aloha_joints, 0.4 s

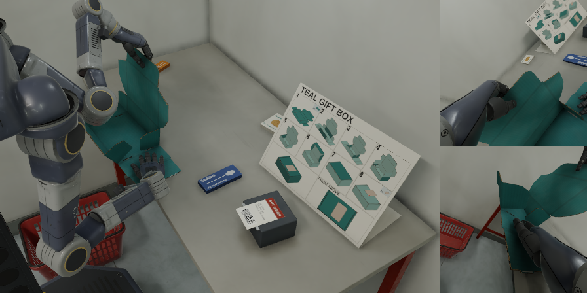R joints -34 -11 18 89 57 -51 -75, 361 -8 759, 13 27 -95, 40 87 30, 30, tips 56 104 74, 27 143 97, 4 154 101, -18 145 98, -40 123 85. L joints -37 59 61 111 -25 -111 -59, 488 201 1064, 3 -2 -100, -93 35 -3, 0, tips 17 -62 119, 20 -75 125, 3 -67 127, -13 -66 121, -27 -86 110. Torso joints 633. Base. Camera -60 -914 1774, 47 59 -66, 78 -62 0
[-0.645, 1.025, 1.070, 1.945, -0.429, -1.936, -1.029, 0.00, 0.017, -0.062, 0.119, 0.020, -0.075, 0.125, 0.003, -0.067, 0.127, -0.013, -0.066, 0.121, -0.027, -0.086, 0.110, -0.586, -0.189, 0.319, 1.549, 0.996, -0.892, -1.317, 0.31, 0.056, 0.104, 0.074, 0.027, 0.143, 0.097, 0.004, 0.154, 0.101, -0.018, 0.145, 0.098, -0.040, 0.123, 0.085, 0.633, 0.000, 0.000, 0.000]

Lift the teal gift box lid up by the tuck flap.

[-0.651, 0.994, 1.091, 1.970, -0.397, -1.920, -1.053, 0.00, 0.017, -0.085, 0.103, 0.020, -0.067, 0.124, 0.005, -0.038, 0.111, -0.012, -0.066, 0.121, -0.027, -0.088, 0.110, -0.591, -0.180, 0.316, 1.544, 0.954, -0.902, -1.287, 0.29, 0.056, 0.104, 0.075, 0.027, 0.142, 0.098, 0.005, 0.150, 0.107, -0.017, 0.143, 0.100, -0.040, 0.123, 0.085, 0.633, 0.000, 0.000, 0.000]
